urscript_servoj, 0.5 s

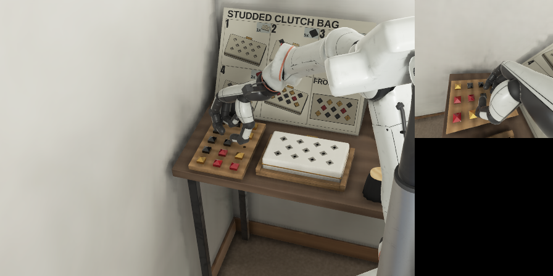R joints 0 23 103 41 41 -62, 672 139 27, -15 31 -94, 94 34 -4, 11, tips 24 43 154, 25 90 156, 9 61 105, -14 57 94, -30 55 85. Torso joints 355. Camera -431 504 1026, 73 -21 -65, -34 -94 -9
servoj([0.0077, 0.4054, 1.7952, 0.7078, 0.7161, -1.0780])
rq_move(234)
set_thumb([0.024, 0.043, 0.154])
set_index([0.025, 0.090, 0.156])
set_middle([0.009, 0.061, 0.105])
set_ring([-0.014, 0.057, 0.094])
set_little([-0.030, 0.055, 0.085])
set_torso([0.355])

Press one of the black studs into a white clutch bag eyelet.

servoj([0.0085, 0.4529, 1.7866, 0.7613, 0.6889, -1.1260])
set_middle([0.009, 0.062, 0.105])
